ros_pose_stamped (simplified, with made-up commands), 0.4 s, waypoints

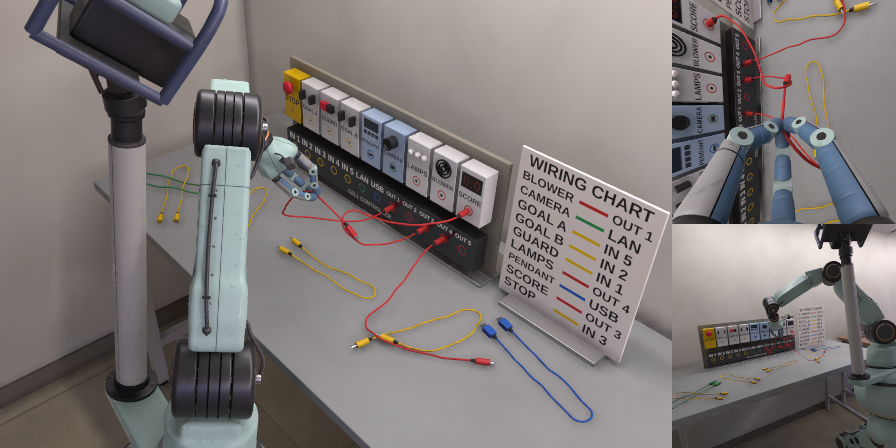R 376 383 221, 54 -34 -77, -66 40 -64, 0, tips 0 -8 148, 7 2 149, -6 2 148. Base. Camera -272 -687 1044, 45 67 -59, 83 -56 -1
pose: {position: {x: 0.3763, y: 0.3834, z: 0.2212}, orientation: {x: -0.457, y: 0.822, z: -0.299, w: 0.161}}
gripper: {position: 0.0000}
thumb: {thumb_x: 0.0000, thumb_y: -0.0082, thumb_z: 0.1485}
index: {index_x: 0.0071, index_y: 0.0023, index_z: 0.1491}
middle: {middle_x: -0.0065, middle_y: 0.0016, middle_z: 0.1481}
base: {forward: 0.0000, left: 0.0000, turn_left: 0.000}

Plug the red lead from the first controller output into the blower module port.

pose: {position: {x: 0.3770, y: 0.3859, z: 0.2227}, orientation: {x: -0.458, y: 0.821, z: -0.299, w: 0.162}}
gripper: {position: 0.0056}
thumb: {thumb_x: 0.0000, thumb_y: 0.0061, thumb_z: 0.1409}
index: {index_x: -0.0123, index_y: -0.0074, index_z: 0.1373}
middle: {middle_x: 0.0102, middle_y: -0.0063, middle_z: 0.1382}
